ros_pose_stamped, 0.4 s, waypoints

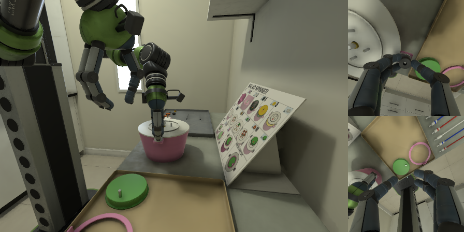R 550 -319 281, 0 0 -100, -39 -92 0, 34, tips 0 -26 145, 12 25 146, -12 25 146. L 560 -138 135, -2 5 -100, 35 -94 -5, 19, tips 0 18 145, 12 -17 147, -12 -17 147. Base. Camera 727 -580 336, -24 93 -29, 97 25 -1
right_pose: {position: {x: 0.5499, y: -0.3189, z: 0.2812}, orientation: {x: 0.980, y: -0.201, z: 0.002, w: 0.002}}
right_gripper: {position: 0.0338}
right_thumb: {thumb_x: 0.0000, thumb_y: -0.0260, thumb_z: 0.1452}
right_index: {index_x: 0.0115, index_y: 0.0251, index_z: 0.1464}
right_middle: {middle_x: -0.0115, middle_y: 0.0248, middle_z: 0.1465}
left_pose: {position: {x: 0.5597, y: -0.1377, z: 0.1354}, orientation: {x: -0.984, y: -0.177, z: 0.005, w: 0.026}}
left_gripper: {position: 0.0188}
left_thumb: {thumb_x: 0.0000, thumb_y: 0.0185, thumb_z: 0.1454}
left_index: {index_x: 0.0115, index_y: -0.0174, index_z: 0.1472}
left_middle: {middle_x: -0.0115, middle_y: -0.0174, middle_z: 0.1473}
base: {forward: 0.0000, left: 0.0000, turn_left: 0.000}

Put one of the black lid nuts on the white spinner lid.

right_pose: {position: {x: 0.5501, y: -0.3191, z: 0.2810}, orientation: {x: 0.980, y: -0.201, z: 0.002, w: 0.002}}
right_thumb: {thumb_x: 0.0000, thumb_y: -0.0261, thumb_z: 0.1452}
right_index: {index_x: 0.0115, index_y: 0.0252, index_z: 0.1463}
right_middle: {middle_x: -0.0115, middle_y: 0.0253, middle_z: 0.1464}
left_pose: {position: {x: 0.5575, y: -0.1241, z: 0.1568}, orientation: {x: -0.984, y: -0.175, z: 0.005, w: 0.026}}
left_gripper: {position: 0.0335}
left_thumb: {thumb_x: 0.0000, thumb_y: 0.0256, thumb_z: 0.1453}
left_index: {index_x: 0.0115, index_y: -0.0256, index_z: 0.1472}
left_middle: {middle_x: -0.0115, middle_y: -0.0260, middle_z: 0.1467}
base: {forward: 0.0001, left: -0.0001, turn_left: 0.000}
